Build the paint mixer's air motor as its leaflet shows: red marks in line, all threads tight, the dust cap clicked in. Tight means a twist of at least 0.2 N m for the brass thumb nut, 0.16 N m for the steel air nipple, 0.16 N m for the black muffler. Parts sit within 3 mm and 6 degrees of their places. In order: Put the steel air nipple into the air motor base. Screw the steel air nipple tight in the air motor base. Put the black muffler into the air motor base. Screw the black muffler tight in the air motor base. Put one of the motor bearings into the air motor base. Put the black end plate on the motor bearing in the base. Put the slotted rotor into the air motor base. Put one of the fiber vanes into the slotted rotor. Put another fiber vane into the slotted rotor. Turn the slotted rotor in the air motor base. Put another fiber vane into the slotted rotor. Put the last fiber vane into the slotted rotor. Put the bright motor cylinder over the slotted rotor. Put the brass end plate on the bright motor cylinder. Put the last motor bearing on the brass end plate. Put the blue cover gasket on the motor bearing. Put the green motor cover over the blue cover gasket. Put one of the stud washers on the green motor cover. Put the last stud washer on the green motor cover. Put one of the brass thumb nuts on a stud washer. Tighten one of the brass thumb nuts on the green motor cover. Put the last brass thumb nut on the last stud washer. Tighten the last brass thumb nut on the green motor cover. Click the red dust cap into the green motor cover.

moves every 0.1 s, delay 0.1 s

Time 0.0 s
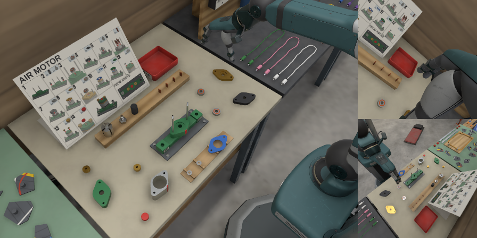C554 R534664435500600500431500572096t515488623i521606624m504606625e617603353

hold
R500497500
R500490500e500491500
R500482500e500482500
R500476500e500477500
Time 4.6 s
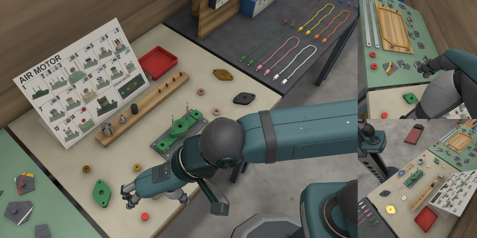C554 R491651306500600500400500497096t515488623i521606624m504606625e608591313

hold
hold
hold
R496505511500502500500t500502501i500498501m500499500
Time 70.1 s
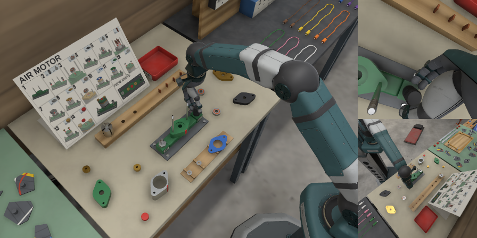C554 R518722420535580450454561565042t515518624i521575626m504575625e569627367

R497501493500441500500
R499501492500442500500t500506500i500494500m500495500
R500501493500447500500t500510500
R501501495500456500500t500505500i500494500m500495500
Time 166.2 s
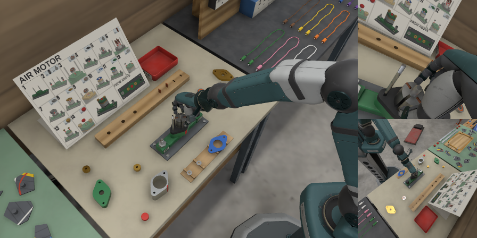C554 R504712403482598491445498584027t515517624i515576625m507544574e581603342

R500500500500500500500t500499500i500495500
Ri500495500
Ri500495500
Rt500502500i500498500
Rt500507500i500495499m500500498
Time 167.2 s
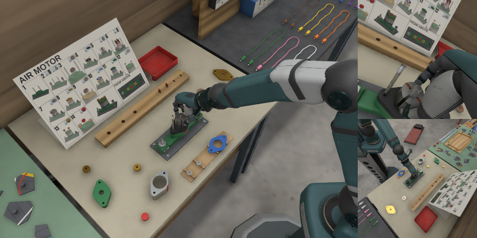C554 R504712403484598492442497582022t516520624i515570625m507544571e581603342

R497500498512477488500i501493498m500500497
R498500497513476488500
R498500497514476489500m500500497
R499500497516477491500
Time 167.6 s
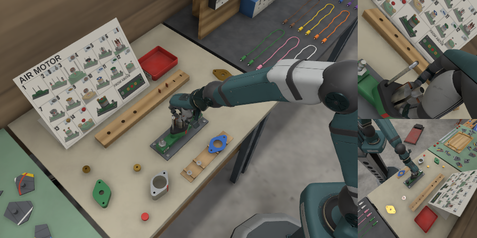C554 R504712403502600506419498559022t516520624i515570625m507544567e579603342

R499500496516477493500
R499501496516479494500t499506499i501494499m500500499
R499501497515482495500t499504500i500496500
R500500498510489497500i500495500m500500501
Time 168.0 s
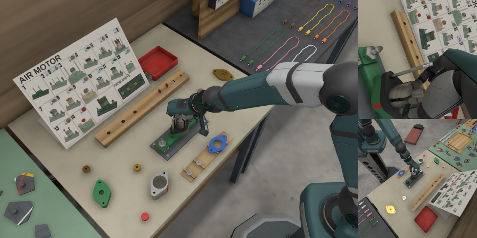C554 R504713403507594533404498527022t516520624i515570625m507544565e579603340

Rm500500502
hold
R500500500500500500500
hold
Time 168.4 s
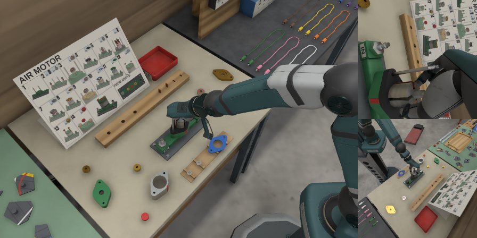C554 R504712403506592539402498520022t515520625i515570626m507544567e579602340

hold
R500500499503497500500
R500501498506494499500
hold
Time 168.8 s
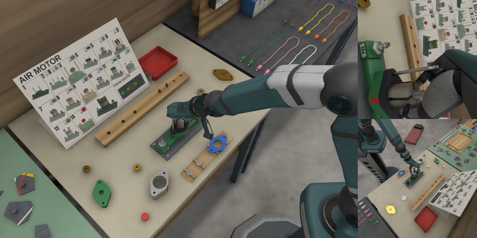C554 R504712403506591540402498519022t515520625i515570626m507544567e579602340

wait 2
Rt500502499i501498499
Rt500499500i500499500
Rt500498500i500502500
Rt500496500i500504500
Rt500490500i500512500m500500502
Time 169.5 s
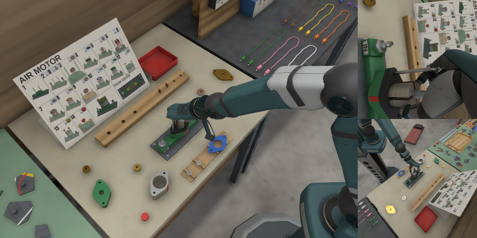C554 R504713403505590544401498515024t515518625i515571626m507544567e579602340

Rt500493500i500513499m500499504
Rt500496500m500499505
Ri500502500m499500505
R500494500t500501500i500498500
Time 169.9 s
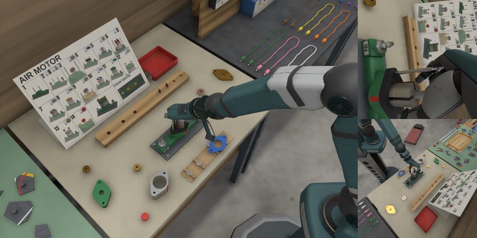C554 R504713403505590544401498515037t515511625i515584625m507543571e579602340

R500483500
R500479501m500500501
R500482503
R499489506500501500500
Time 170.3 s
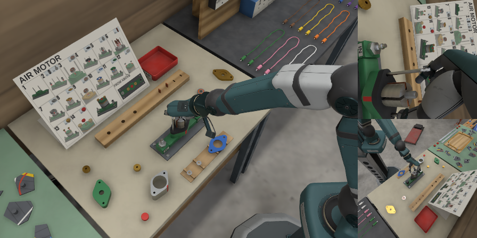C554 R504707403505590544401498515036t515512625i515582625m506544574e582601338

R499491507
R499485508499502500500t500502500i500497500
R498472510498504501500t500506500i501493500m500500497
R496468518496507501500t500501500i500498500m500500501
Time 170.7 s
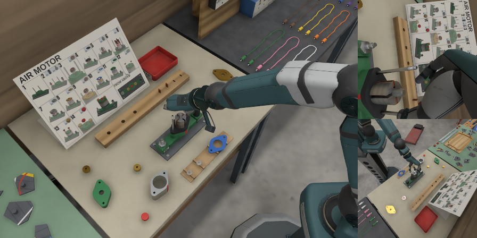C554 R503701406505590543401498517034t515513625i515580625m506543574e584599337

R493475529493510502500t500505500i500495500m500500499
R491493540491513503500t500500499i500499500m500500502
R490511547491515503500t500505499i500495499m500500499
R489523549492515504500t500504500i500496500m500500501
